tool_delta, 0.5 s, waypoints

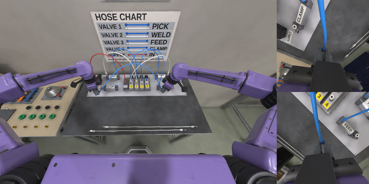R 178 526 393, -19 97 13, 58 0 82, 13. L -291 527 373, -5 100 -2, 38 0 -93, 13. Base. Head 0 54. Camera 685, 0 81 58, 100 0 0

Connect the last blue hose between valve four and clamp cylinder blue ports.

R641576556477561542487 L603420519507566475487 B500500500 E499500
